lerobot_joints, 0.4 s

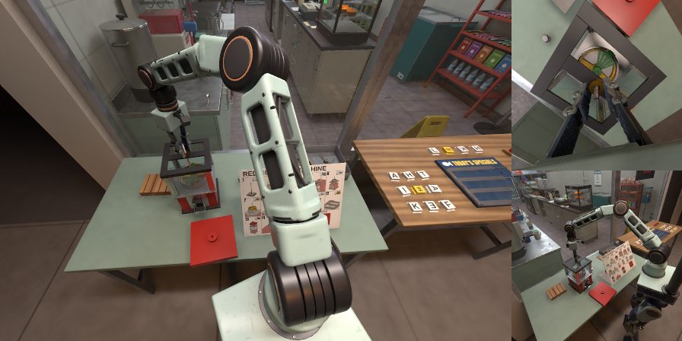R joints 11 47 42 75 -32 69 -9, 605 137 315, 0 0 -100, -67 75 0, 25. Torso joints 431. Base. Camera -8 104 824, 60 -26 -75, -40 -92 0
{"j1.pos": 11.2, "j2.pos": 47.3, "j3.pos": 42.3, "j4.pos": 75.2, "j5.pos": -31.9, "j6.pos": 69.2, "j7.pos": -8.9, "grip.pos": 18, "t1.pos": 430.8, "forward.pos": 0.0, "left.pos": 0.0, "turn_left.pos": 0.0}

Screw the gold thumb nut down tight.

{"j1.pos": 5.3, "j2.pos": 43.7, "j3.pos": 30.9, "j4.pos": 75.5, "j5.pos": -22.7, "j6.pos": 66.5, "j7.pos": 41.3, "grip.pos": 0, "t1.pos": 429.2, "forward.pos": 0.1, "left.pos": -0.2, "turn_left.pos": 0.0}
